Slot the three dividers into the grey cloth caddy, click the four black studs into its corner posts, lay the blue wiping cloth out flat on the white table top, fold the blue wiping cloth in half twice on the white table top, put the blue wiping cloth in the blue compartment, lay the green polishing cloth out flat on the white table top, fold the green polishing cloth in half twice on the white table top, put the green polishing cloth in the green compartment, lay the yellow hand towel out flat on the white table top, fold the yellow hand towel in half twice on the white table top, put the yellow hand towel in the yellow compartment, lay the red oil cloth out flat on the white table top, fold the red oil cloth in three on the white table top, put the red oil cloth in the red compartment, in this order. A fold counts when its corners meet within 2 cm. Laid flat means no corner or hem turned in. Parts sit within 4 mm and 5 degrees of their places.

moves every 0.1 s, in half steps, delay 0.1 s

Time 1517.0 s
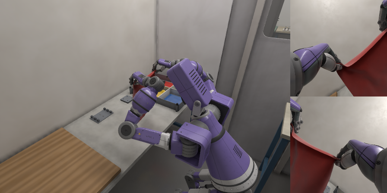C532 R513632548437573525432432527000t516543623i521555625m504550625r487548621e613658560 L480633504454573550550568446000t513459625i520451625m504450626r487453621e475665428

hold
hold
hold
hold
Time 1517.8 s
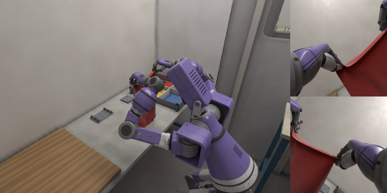C532 R513632548437573525432432527000t516543623i521555625m504550625r487548621e613658560 L480633504454573550550568446000t513459625i520451625m504450626r487453621e475665428

hold
hold
hold
hold
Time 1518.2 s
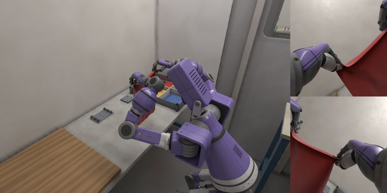C532 R513632548437573525432432527000t516543623i521555625m504550625r487548621e613658560 L480633504454573550550568446000t513459625i520451625m504450626r487453621e475665428

hold
hold
hold
hold
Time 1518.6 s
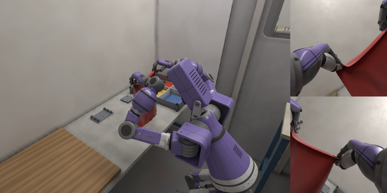C532 R513632548437573525432432527000t516543623i521555625m504550625r487548621e613658560 L480633504454573550550568446000t513459625i520451625m504450626r487453621e475665428

hold
hold
hold
hold
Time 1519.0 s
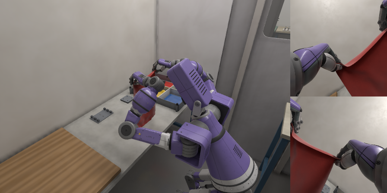C532 R513632548437573525432432527000t516543623i521555625m504550625r487548621e613658560 L480633504454573550550568446000t513459625i520451625m504450626r487453621e475665428

hold
hold
hold
hold
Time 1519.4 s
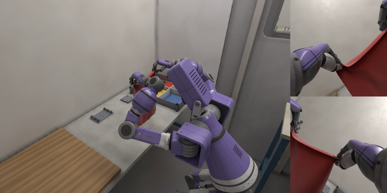C532 R513632548437573525432432527000t516543623i521555625m504550625r487548621e613658560 L480633504454573550550568446000t513459625i520451625m504450626r487453621e475665428

hold
hold
hold
hold
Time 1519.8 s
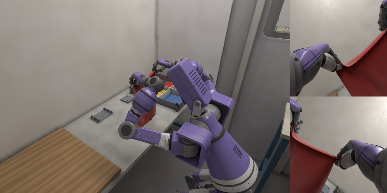C532 R513632548437573525432432527000t516543623i521555625m504550625r487548621e613658560 L480633504454573550550568446000t513459625i520451625m504450626r487453621e475665428

hold
hold
hold
hold
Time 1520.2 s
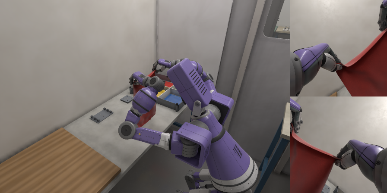C532 R513632548437573525432432527000t516543623i521555625m504550625r487548621e613658560 L480633504454573550550568446000t513459625i520451625m504450626r487453621e475665428

hold
hold
hold
hold
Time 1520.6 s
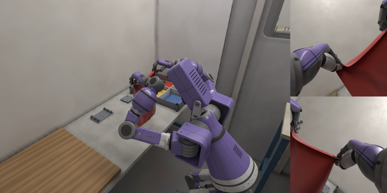C532 R513632548437573525432432527000t516543623i521555625m504550625r487548621e613658560 L480633504454573550550568446000t513459625i520451625m504450626r487453621e475665428

R460500531 L461500529
R416500564 L417502561
R377502591 L376508589
R357500604 L356508600e510504526
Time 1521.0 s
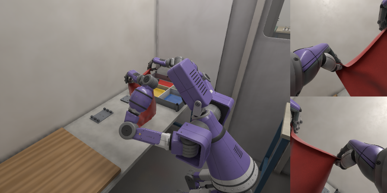C532 R501632557437574525431432527000t516543623i521555625m504550625r487548621e607659561 L468633513454574549550567446000t513459625i520451625m504450626r487453621e475667429

R357498604 L358508597
R375496591 L376502585
R398498576 L397500572
R425500558 L424500554
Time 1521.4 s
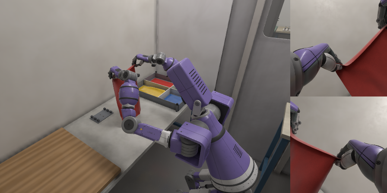C532 R472632578438574524431433527000t516543623i521555625m504550625r487548621e583656557 L439634533454574549551567445000t513459625i520451625m504450626r487453621e478664438

R486522509 L486524509e497514497
R549544462 L547550465
R579560441 L577564442
R588600433 L588602435
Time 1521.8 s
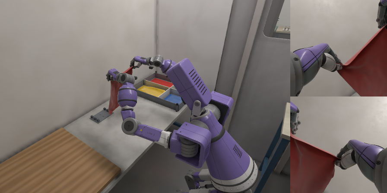C532 R473638577437573525432432527000t516543623i521555625m504550625r487548621e581659556 L440641532453573550550568446000t513459625i520451625m504450626r487453621e478667438

R590648433 L594644434e490614420
R583672439 L587666440
R566672448 L566670448
R547654461 L546654465e526594435
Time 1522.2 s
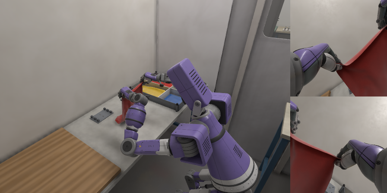C532 R491669564436573526432431527000t516543623i521555625m504550625r487548621e605675561 L458672519453573550549569447000t513459625i520451625m504450626r487453621e476691421

R526614478 L525610484
R514576489 L513572495
R505530497 L506530501
L502506500
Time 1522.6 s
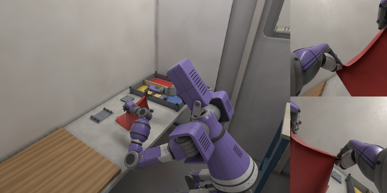C532 R496691559436573525432432527000t516543623i521555625m504550625r487548621e616686558 L463693515453573550550568446000t513459625i520451625m504450626r487453621e481707411

hold
R500500500
hold
hold
